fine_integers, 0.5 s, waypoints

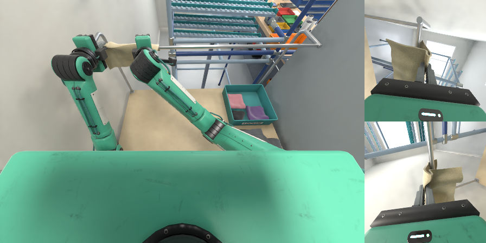R 634 151 531, 95 19 -25, -25 -1 -97, 5. L 631 330 533, 97 2 -25, 25 1 97, 5. Base. Head 0 62. Camera 120 2 832, 47 0 -88, 0 -100 0
63389,15122,53139,-14647,12518,-9200,486,63137,32950,53250,13790,14087,10910,538,0,0,0,-8,10823

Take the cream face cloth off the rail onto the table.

60201,14442,54747,-15060,12980,-8767,0,60064,32277,54698,14289,14597,10503,319,-5,16,0,-21,10820
